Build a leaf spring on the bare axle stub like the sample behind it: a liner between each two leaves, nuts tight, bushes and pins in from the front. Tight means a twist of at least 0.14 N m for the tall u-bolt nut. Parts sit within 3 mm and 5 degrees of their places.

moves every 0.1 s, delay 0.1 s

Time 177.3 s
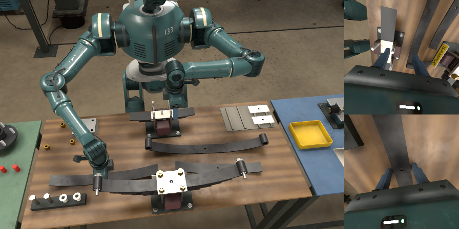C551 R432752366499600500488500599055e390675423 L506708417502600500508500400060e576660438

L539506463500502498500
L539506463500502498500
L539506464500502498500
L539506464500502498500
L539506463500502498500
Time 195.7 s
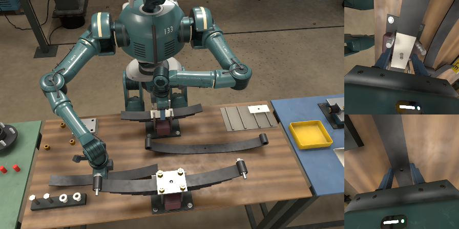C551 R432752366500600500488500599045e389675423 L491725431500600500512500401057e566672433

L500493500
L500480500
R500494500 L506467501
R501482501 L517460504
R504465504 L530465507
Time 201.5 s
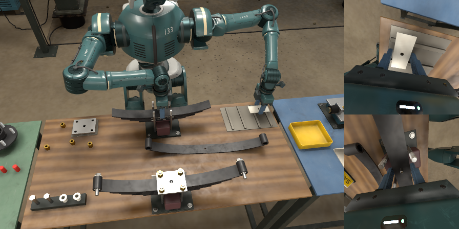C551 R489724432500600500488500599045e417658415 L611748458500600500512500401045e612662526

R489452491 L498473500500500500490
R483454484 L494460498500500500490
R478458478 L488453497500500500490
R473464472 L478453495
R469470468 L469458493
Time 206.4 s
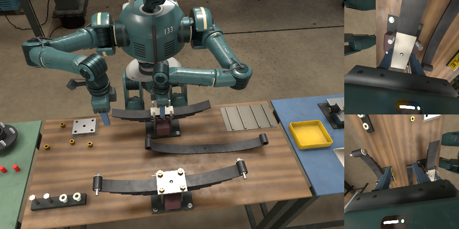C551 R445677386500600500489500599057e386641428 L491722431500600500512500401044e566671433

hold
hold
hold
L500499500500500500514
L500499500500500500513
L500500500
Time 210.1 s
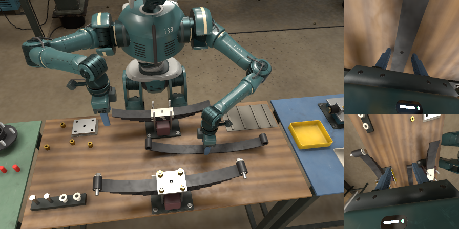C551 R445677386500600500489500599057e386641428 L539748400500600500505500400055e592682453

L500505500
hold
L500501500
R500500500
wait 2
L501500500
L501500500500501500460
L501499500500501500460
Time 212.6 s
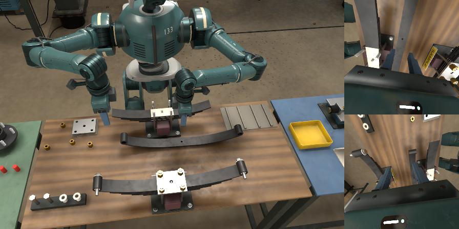C551 R445676386500600500489500599057e386641428 L511708410500600499508499400035e579666440

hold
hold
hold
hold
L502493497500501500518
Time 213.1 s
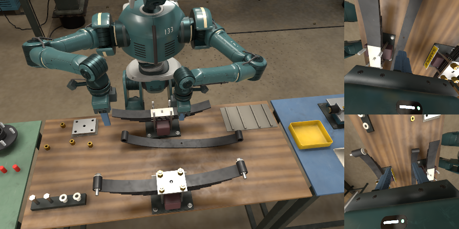C551 R445677386500600500489500599057e386641428 L511708410500600499508499400000e579666440

L505489494500502500540
L505507493500503500540
L504533494501504500540
L503548495501504500538
L502550497500503500500
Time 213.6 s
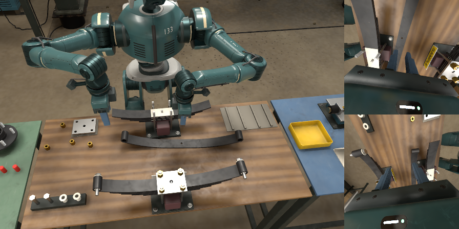C551 R445677386500600500489500599057e386641428 L513712408500600500504500400026e580668440

L500548500500502500500
L500545500
L500537500
L500526500
L499513500
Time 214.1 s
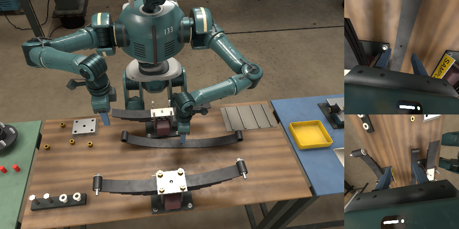C551 R445677386500600500489500599057e386641428 L513736407500600501501501400055e579679442

hold
L500500500
hold
hold
L499510500
L499520500
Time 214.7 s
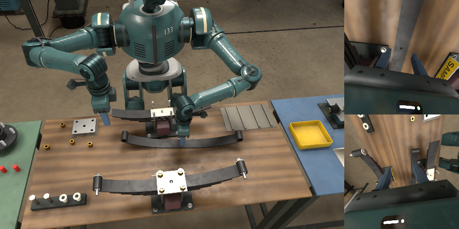C551 R445677386500600500489500599057e386641428 L513739407500600500501500400055e579681442

L499525500
L500523500
L499518500
L500511500
L500505500
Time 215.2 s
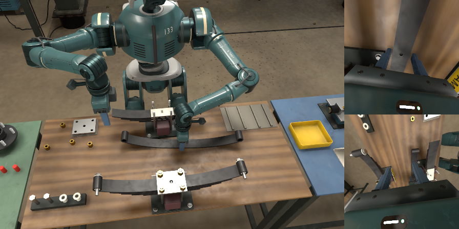C551 R445677386500600500489500599057e386641428 L513751407500600500501500400055e578686443

L500502500
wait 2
L500501501
L500500502500500500460
L500500502500500500460
L500500501500500500460
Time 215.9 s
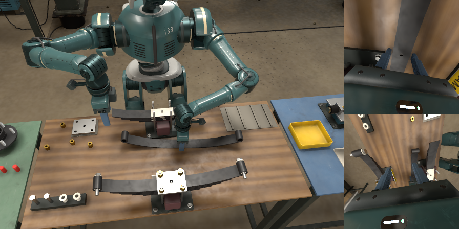C551 R445677386500600500489500599057e386641428 L513751407500600500501500400049e578686443

L500500500500500500460
L500498500500500500490
L500487500500500500490
L501473500500500500490
L499453498
L499439499
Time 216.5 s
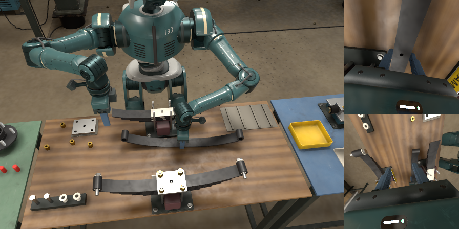C551 R445677386500600500489500599057e386641428 L513747407501600501501501400045e579685443

L498436501
L496439504499499501500
L490443510499497501500
L484447516500496500500
L475460526500497500500
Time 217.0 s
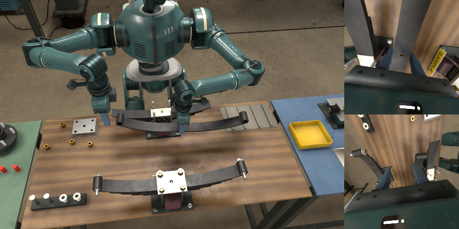C551 R445677386500600500489500599057e386641428 L511719409500600500504500400045e579672440

L468475534500497500500
L464488539500497501500e478490487
L465495537500498501500
L473502529500499500500
L483505519500499500500
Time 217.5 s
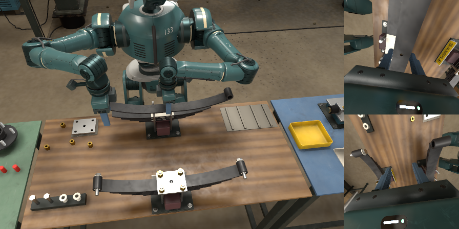C551 R445677386500600500489500599057e386641428 L495708426500600500512500401045e569666435

L492504509
hold
hold
hold
hold
hold
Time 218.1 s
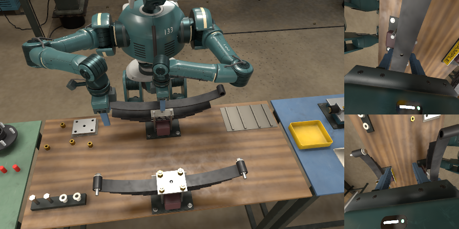C551 R445677386500600500489500599057e386641428 L491711431500600500513500401045e565667433

hold
L498501501
L497507501
L498513501
L499514500
L500512501
L500507500
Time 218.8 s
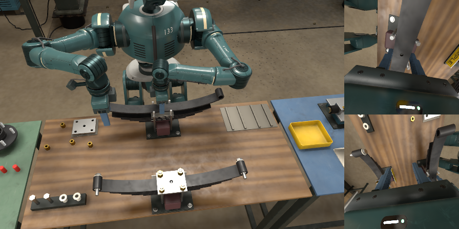C551 R445677386500600500489500599057e386641428 L490717431500600500513500401045e565670433

L500506500
L500507501
L499507500
hold
hold
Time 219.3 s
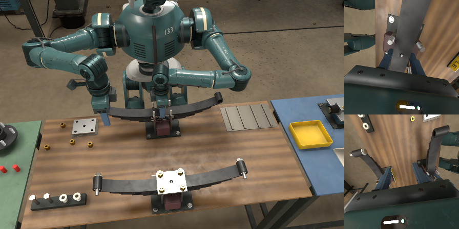C551 R445677386500600500489500599057e386641428 L490723431500600500513500401045e565673433

hold
L500496500500500500500
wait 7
R499498501500500500503 L500496500500500500515
R495492505500500499500 L500500500500500500512
R489489510500500499507e488494510 L500500501
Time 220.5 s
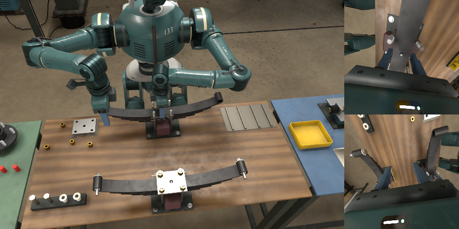C551 R444676386500600500489500599060e386641428 L490722431500600500513500401054e565673433

R480501518500500498500e475501517 L500491501
R472517525500500497506e464512522 L502476499
R467527530501500497500 L508465495
R467528530501500497506 L516459490500500500500
R468528530501500497500 L527462484
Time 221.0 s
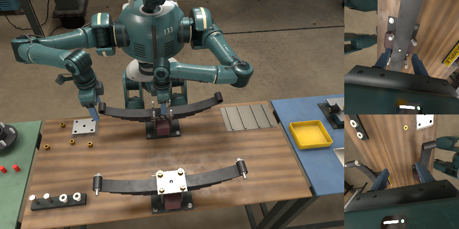C551 R432682398505600500489501599077e372644438 L492712430500600500513500401057e566668433

R468528529501500497507 L535467479e528474515
R467528529501500497500 L538472477e530474518
R467529530501500497506 L538472476e526479518
R468529530501500497500 L539473476e524480519
R469531528501500497500 L539473476e520481518
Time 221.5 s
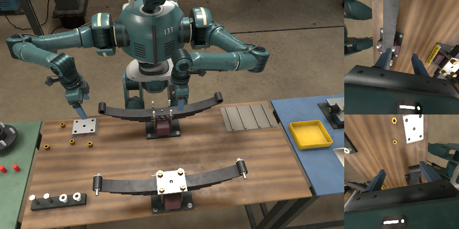C551 R415697414511599501489501599092e354656458 L511695418499600500513500401057e579657441

R471534526500500497500 L539473476e517479518
R473539524500500497500 L539474477e513481516
R478543520501500497500 L539473477500499499500e510480515
R482546516501500497505 L539473476e507480514
R487547511501500498500 L538474476e504479512
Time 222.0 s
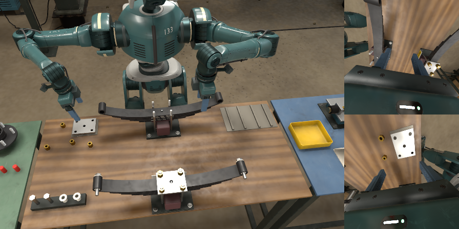C551 R401717427517599501488501599092e346666483 L531680406500600501513501401057e588646450

R491547508500500498500 L536478478e503484510
R495539504500500499497 L527491484e502491506
R497528502 L516505490e502500502
R499514500 L507508495e502504500
R500505500
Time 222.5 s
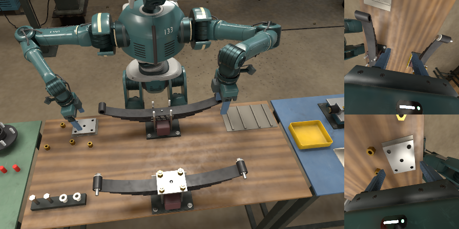C551 R398737430519598502488500599094e346667489 L545675398500600501513501401057e590640454

L500501500
hold
hold
hold
R501509501
R501519502
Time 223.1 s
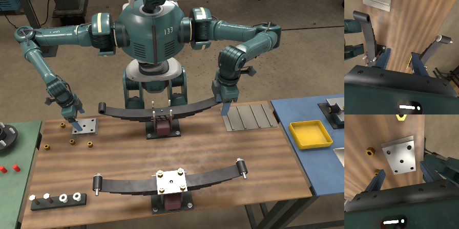C551 R398737430519598502488500599094e346667489 L545676398500600500513500401057e590641454

R501523501
R501521500
R500516500
R499511501
R500505500
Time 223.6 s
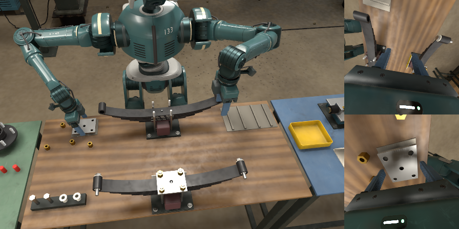C551 R398747431519598502488500599094e346667486 L545676398500600500513500401057e590641454

hold
hold
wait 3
R500499500500500500460
R500500500500500500460
R500500500500500500460
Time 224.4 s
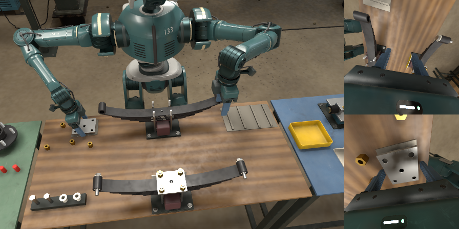C551 R398749431519598502488500599091e346667485 L545676398500600500513500401057e590641454

R500500500500500500460
R500498500500500500490
R500487500500500500490
R500472500500500500490
R500456500
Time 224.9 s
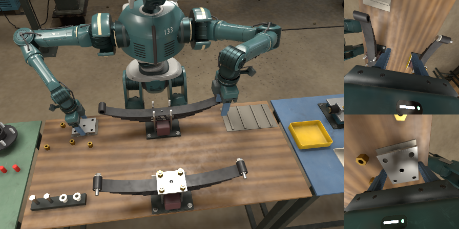C551 R398747431519598502488500599084e346667486 L545676397500600500513500401057e590641454

R500446500
R500443500e501503509
R501443500e500504503
R503443500e500502496
R507444500
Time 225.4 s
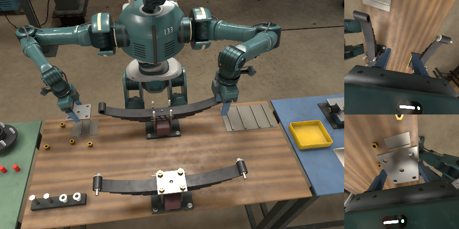C551 R398721431519598502489500599084e346668491 L545675398500600500513500401057e590641454

R517447500
R528453500
R541467501
R550481501
R554494501
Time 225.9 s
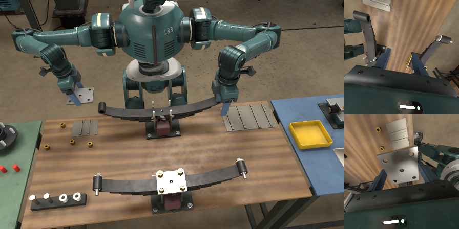C551 R409697431519598502489500599084e347664479 L545676398500600500513500401057e590641454

R555503501
R556509500e522481451
R556511501
R555510500
R555511501
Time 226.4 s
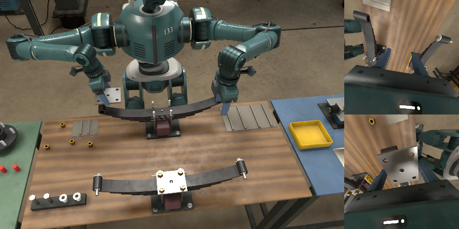C551 R438698431518598502489500599084e357654453 L545675398500600500513500401057e590641454

R556511500
R556511500e550490457
R556510501e553491462
R555510501e555495467
R555510501e555497472
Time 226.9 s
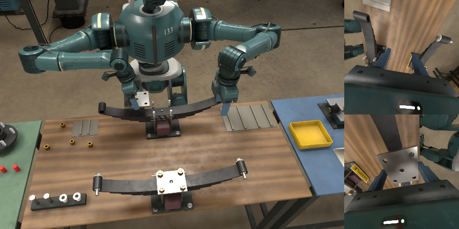C551 R467705431518598502489500599084e382649428 L545676397500600500513500401057e590641454

R552511500e553500478
R539512500e540503486
R525513499e525505492
R512508499e510504496
Re504500499
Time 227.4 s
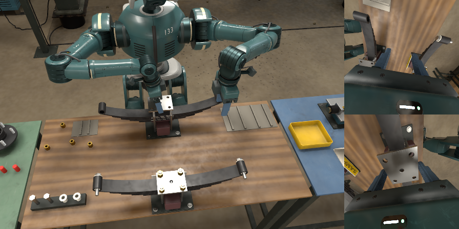C551 R489711432518598502488500599084e405650418 L545676398500600500513500401057e590641454

hold
hold
hold
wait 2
R500503500
R499508500
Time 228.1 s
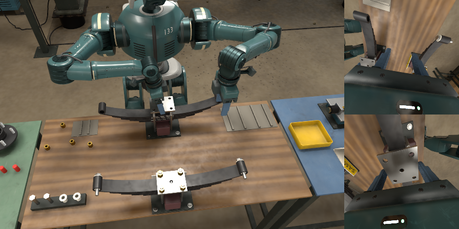C551 R490712432519598502489500599084e406650418 L545676398500600500513500401057e590641454

R499512500
R500513500
R500512500
R500510500
R500508500
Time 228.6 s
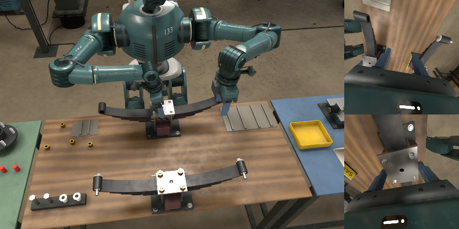C551 R490719432519598502488500599084e407653417 L545676398500600500513500401057e590641454

R500507500
R500504500
hold
hold
R500499500500500500514
